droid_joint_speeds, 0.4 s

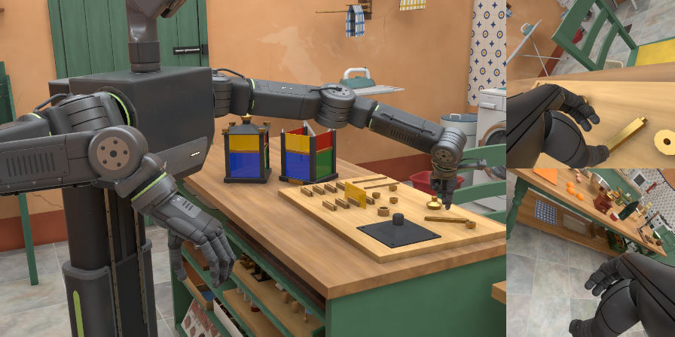R joints 113 97 -107 128 -97 59 -166, 416 -343 227, 0 0 -100, 94 34 0, 40, tips 13 13 104, 18 66 105, 3 66 106, -10 66 102, -23 68 92. L joints 81 45 -105 42 65 -81 110, 565 555 73, 0 0 -100, 26 -97 0, 26, tips 12 -20 105, 20 -59 106, 5 -58 105, -8 -34 56, -18 -33 50. Torso joints 785. Base. Camera 848 -928 572, -49 83 -26, 87 50 -3

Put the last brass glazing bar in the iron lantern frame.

[0.00, 0.00, 0.00, 0.00, 0.00, 0.00, 0.00, 0.50, 0.000, 0.000, 0.000, 0.000, 0.000, 0.000, 0.000, 0.000, 0.000, 0.000, 0.000, 0.000, 0.000, 0.000, 0.000, -0.14, -0.17, 0.04, -0.32, 0.03, 0.13, -0.09, 0.72, 0.000, -0.008, 0.000, 0.000, 0.008, 0.000, 0.000, 0.005, 0.000, 0.000, 0.000, 0.000, 0.000, 0.000, 0.000, 0.000, 0.000, 0.000, 0.000]
